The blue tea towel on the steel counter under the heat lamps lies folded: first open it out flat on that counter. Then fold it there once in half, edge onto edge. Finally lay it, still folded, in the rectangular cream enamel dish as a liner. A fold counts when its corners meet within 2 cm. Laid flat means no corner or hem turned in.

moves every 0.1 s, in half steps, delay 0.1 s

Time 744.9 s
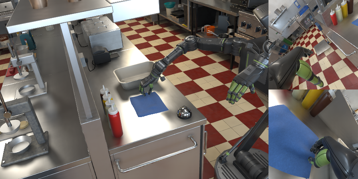C531 R498727608493599512403496476017t515530624i521562626m504563625r487563622l472565609e584661655 L598648467500600500595500531096t515512623i521394624m504394625r487393622l472396602e676637434

Rt502520493i499489496m500494498r500495500l500495500
Rt502516494i499491497m500495498
Rt501507497i500494498m500497499r500498500l500498500
R503502501t500501500i500496499m500499500
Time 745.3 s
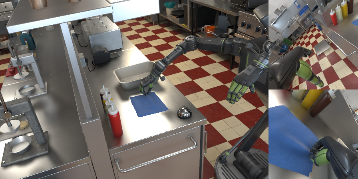C531 R498727608493599512403496476002t516542621i520559624m504560624r487557622l472559609e584661655 L598648467500600500595500531096t515512623i521394624m504394625r487393622l472396602e676637434

Rt499498501i500498499
Rt499497502i500499500l500499500
Rt499496501r500499500
Rt499496502i500500501m500501501
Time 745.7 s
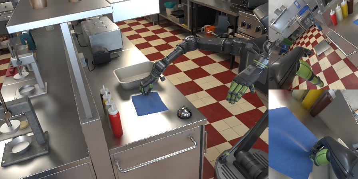C531 R498727608493599512403496476002t516540622i521557624m504559624r487556622l472558609e584661655 L598649467500600500595500531096t515512623i521394624m504394625r487393622l472396602e676637434

Rl500499500
Rt500497501i500501500r500499500
Rm500499500r500498500l500498500
Rt500503499i500498499m500498499
Rt502517494i500491497m500494498
R502494499t504530485i499483493m500491496
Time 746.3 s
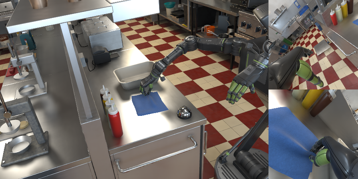C531 R498727608493599512403496476005t515538623i521557624m504558625r487553622l472555609e584661655 L598648467500600500595500531096t515512623i521394624m504394625r487393622l472396602e676637434

Rt505534480i499481491m501490495
hold
R503496501
Rt505534480i500479491m500490496r500499500l500499500
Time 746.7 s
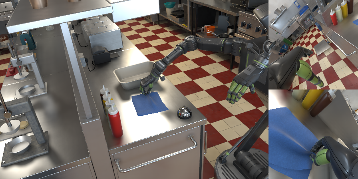C531 R498727608493599512403496476000t515541622i519556624m505557624r487553622l472555609e584661655 L598648467500600500595500531096t515512623i521394624m504394625r487393622l472396602e676637434

hold
hold
Rt505535479i498479490m500489495r500499500l500499500
hold
hold
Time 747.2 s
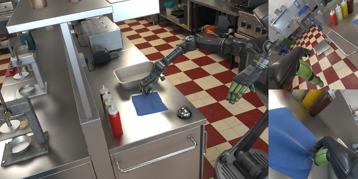C531 R498727608493599512403496476000t516541622i522556625m505556624r487552622l472554609e584661655 L598648467500600500595500531096t515512623i521394624m504394625r487393622l472396602e676637434

R502496499i496479490
R502482495
R504468489r500499500
R508460483i497478490e497480493
